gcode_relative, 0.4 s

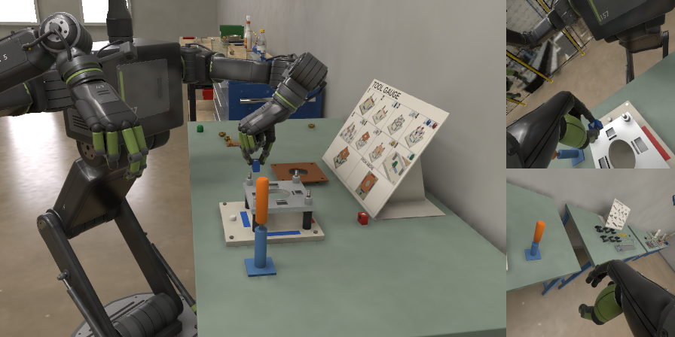R 430 -332 245, 0 0 -100, 100 -8 0, 41, tips 15 19 124, 24 75 125, 6 75 126, -10 40 66, -21 39 60. L 456 2 165, 0 1 -100, 70 71 0, 3, tips 15 -34 124, 16 -59 125, 7 -45 63, -10 -43 56, -22 -42 51. Base. Camera 1002 -747 517, -55 75 -37, 80 60 2

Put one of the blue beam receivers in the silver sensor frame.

T1 G91 G1 X-0.2 Y0.1 Z0.1 A0.0 B0.0 C0.0 S41.1
T2 G91 G1 X-0.5 Y-0.6 Z-15.7 A0.0 B0.0 C0.0 S0.0
T2 M100 (thumb) -1.0 0.0 -1.0
